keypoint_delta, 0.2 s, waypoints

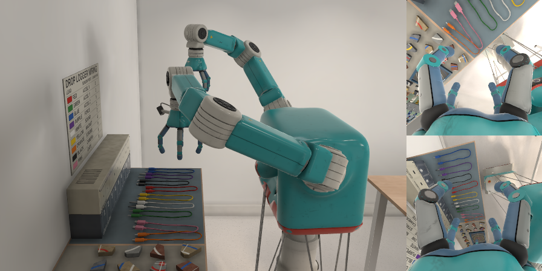R -26 263 1466, 0 100 0, 58 0 -81, 95, tips 0 -56 123, 53 0 123, 0 53 123, -53 0 123. L -63 374 1074, 0 100 0, -3 0 100, 95, tips 0 56 124, 52 0 123, 0 -52 124, -52 0 123. Base. Camera 650, 0 29 96, 100 -2 0

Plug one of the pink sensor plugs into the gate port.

R500500501486501464513501535t500507500i489500500m500489500r511500500 L500500500500500486499500514t500494500i489500500m500511500r511500500
